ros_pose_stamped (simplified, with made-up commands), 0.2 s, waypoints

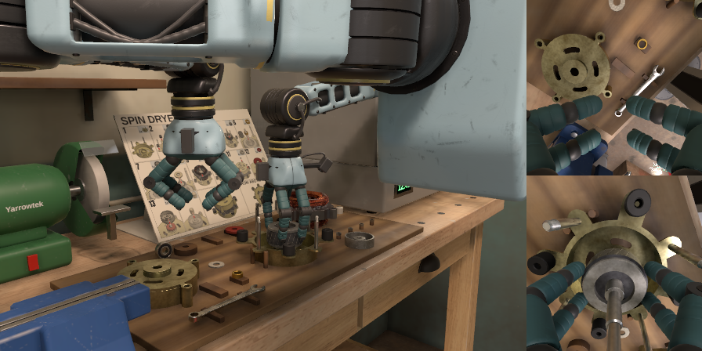R 404 -71 69, 0 -1 -100, -87 50 -1, 58, tips 19 -36 131, 19 37 131, -19 37 131, -19 -37 131. L 379 155 148, 3 -3 -100, -78 -62 0, 19, tips 19 17 110, 19 -18 110, -19 -20 110, -19 20 110. Base. Camera -135 573 318, 67 -72 -18, -74 -68 0
right_pose: {position: {x: 0.4037, y: -0.0708, z: 0.0688}, orientation: {x: 0.500, y: -0.866, z: 0.004, w: 0.002}}
right_gripper: {position: 0.0577}
right_thumb: {thumb_x: 0.0190, thumb_y: -0.0364, thumb_z: 0.1307}
right_index: {index_x: 0.0186, index_y: 0.0375, index_z: 0.1308}
right_middle: {middle_x: -0.0186, middle_y: 0.0366, middle_z: 0.1309}
right_ring: {ring_x: -0.0186, ring_y: -0.0367, ring_z: 0.1309}
left_pose: {position: {x: 0.3794, y: 0.1553, z: 0.1481}, orientation: {x: 0.901, y: -0.434, z: 0.018, w: 0.007}}
left_gripper: {position: 0.0188}
left_thumb: {thumb_x: 0.0185, thumb_y: 0.0172, thumb_z: 0.1096}
left_index: {index_x: 0.0186, index_y: -0.0177, index_z: 0.1096}
left_middle: {middle_x: -0.0186, middle_y: -0.0201, middle_z: 0.1097}
left_ring: {ring_x: -0.0186, ring_y: 0.0199, ring_z: 0.1100}
base: {forward: 0.0000, left: 0.0000, turn_left: 0.000}

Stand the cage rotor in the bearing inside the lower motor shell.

right_pose: {position: {x: 0.4020, y: -0.0840, z: 0.0929}, orientation: {x: 0.500, y: -0.866, z: 0.005, w: 0.002}}
right_gripper: {position: 0.0663}
right_thumb: {thumb_x: 0.0190, thumb_y: -0.0409, thumb_z: 0.1308}
right_index: {index_x: 0.0186, index_y: 0.0413, index_z: 0.1308}
right_middle: {middle_x: -0.0186, middle_y: 0.0404, middle_z: 0.1309}
right_ring: {ring_x: -0.0186, ring_y: -0.0412, ring_z: 0.1309}
left_pose: {position: {x: 0.3836, y: 0.1231, z: 0.1122}, orientation: {x: 0.899, y: -0.433, z: 0.065, w: 0.031}}
left_gripper: {position: 0.0328}
left_thumb: {thumb_x: 0.0185, thumb_y: 0.0244, thumb_z: 0.1092}
left_index: {index_x: 0.0186, index_y: -0.0247, index_z: 0.1092}
left_middle: {middle_x: -0.0186, middle_y: -0.0270, middle_z: 0.1092}
left_ring: {ring_x: -0.0186, ring_y: 0.0267, ring_z: 0.1095}
base: {forward: 0.0000, left: 0.0001, turn_left: 0.000}
